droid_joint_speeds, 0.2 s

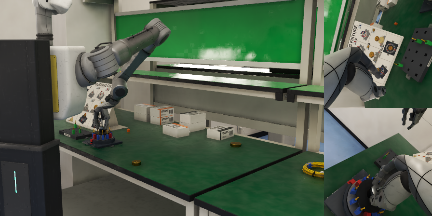R joints 107 43 -124 117 -128 8 -129, 450 -40 87, -3 0 -100, 29 96 -1, 23, tips 15 29 134, 25 67 134, 7 68 134, -11 44 66. L joints 63 90 -92 137 10 -39 47, 558 302 180, 44 26 -86, -64 76 -9, 10, tips 15 -32 134, 17 -70 135, 7 -47 80, -11 -44 71. Torso joints 675. Base. Camera -1227 -861 515, 94 28 -18, 28 -96 0

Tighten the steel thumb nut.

[-1.12, 0.38, 1.53, 0.60, -0.64, 2.29, 1.39, 0.93, 0.000, 0.000, 0.000, 0.002, 0.007, 0.003, 0.000, 0.004, 0.005, 0.000, 0.005, -0.014, -0.01, 0.03, 0.00, 0.00, -0.01, 0.03, 0.01, 0.90, 0.000, 0.000, 0.000, 0.000, 0.000, 0.000, 0.000, 0.000, 0.000, 0.000, 0.000, 0.000, -0.003, 0.000, 0.000, 0.00]
